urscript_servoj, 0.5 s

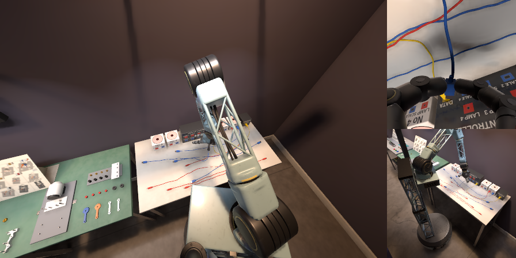R joints -31 56 -17 121 -40 -13 -19, 616 138 1020, 25 -1 -97, 13 99 3, 9, tips 0 -19 157, 30 126 155, 0 14 159, -30 125 157. Torso joints 850. Base. Head 6 53. Camera 14 211 1993, 60 6 -80, 10 -100 0
servoj([-0.5484, 0.9841, -0.2972, 2.1189, -0.6916, -0.2210, -0.3286])
rq_move(239)
set_thumb([0.000, -0.019, 0.157])
set_index([0.030, 0.126, 0.155])
set_middle([0.000, 0.014, 0.159])
set_ring([-0.030, 0.125, 0.157])
set_torso([0.850])
set_base([0.000, 0.000, 0.0000])
set_head([0.0978, 0.9207])

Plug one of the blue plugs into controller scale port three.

servoj([-0.4918, 1.1114, -0.2141, 1.9194, -0.9877, -0.2425, -0.5067])
rq_move(255)
set_thumb([0.000, -0.003, 0.147])
set_index([0.030, 0.126, 0.156])
set_middle([0.000, -0.013, 0.142])
set_ring([-0.030, 0.127, 0.155])
set_base([0.000, 0.000, 0.0006])
